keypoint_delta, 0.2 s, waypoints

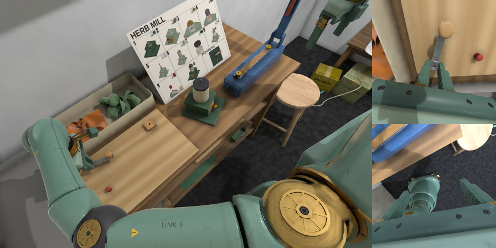R 411 396 528, 0 100 0, 88 0 48, 110. L -373 592 202, -1 100 0, 41 0 -91, 17. Base. Camera 641, -6 86 50, 100 7 0

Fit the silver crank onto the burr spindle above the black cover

R500500501 L541476526497499517508499486 B500500500
